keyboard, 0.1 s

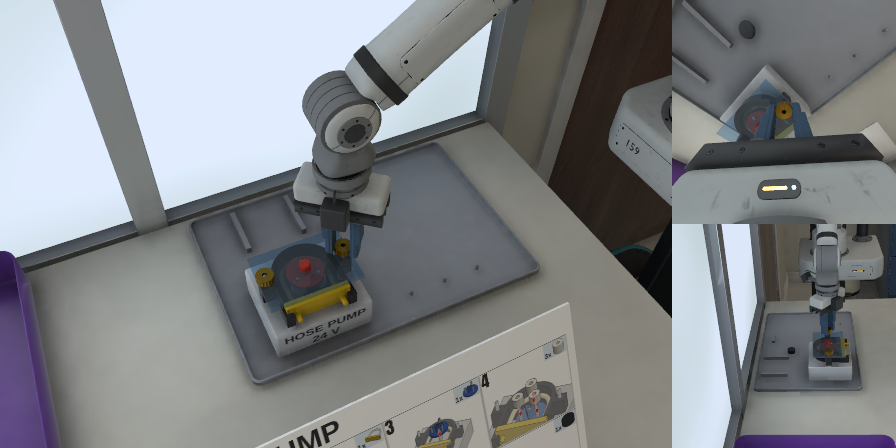R 1 686 565, 0 100 0, 96 0 -26, 22. Camera 794, -1 75 66, 100 1 0

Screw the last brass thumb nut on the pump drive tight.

> e10 x8
